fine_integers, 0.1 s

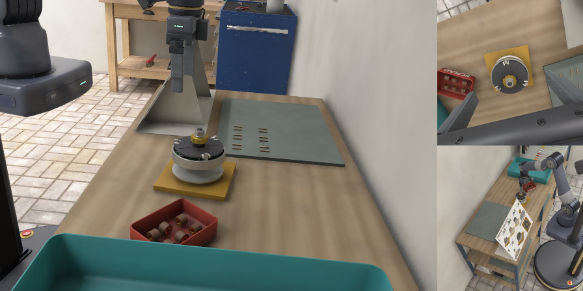R 530 -85 223, 0 0 -100, -17 98 0, 110. Base. Camera 796 -797 445, -22 87 -44, 96 28 7
52974,-8470,22262,-2732,31277,-26,10966,0,0,0

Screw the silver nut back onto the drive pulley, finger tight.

done
